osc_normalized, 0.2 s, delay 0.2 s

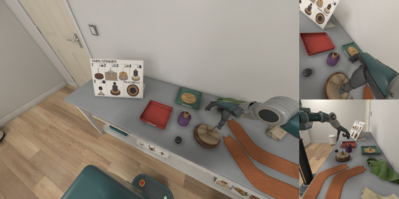R 505 -144 194, -8 11 -99, 84 54 -1, 92, tips 14 -7 125, 23 100 125, 6 100 125, -10 40 66, -21 39 60. Base. Camera 124 29 631, 60 29 -75, 43 -90 0

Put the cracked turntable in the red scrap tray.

[-0.004, -0.065, -0.039, 0.118, 0.062, -0.024, -0.92, 0.000, 0.000, 0.000, 0.000, 0.000, 0.000, 0.000, 0.000, 0.000, 0.000, 0.000, 0.000, 0.000, 0.000, 0.000, 0.000, 0.000, 0.000]
